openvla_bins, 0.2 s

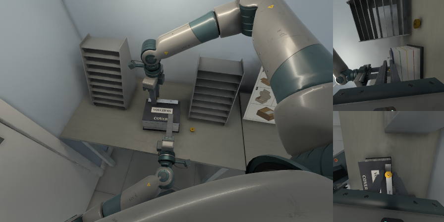R -56 -63 756, -1 56 83, 30 -79 54, 35. L 19 32 703, 9 -83 55, 0 55 83, 10. Base. Camera 711, 0 -56 -83

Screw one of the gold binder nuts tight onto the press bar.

128 128 128 128 130 128 59 128 128 128 128 128 128 22 128 128 128
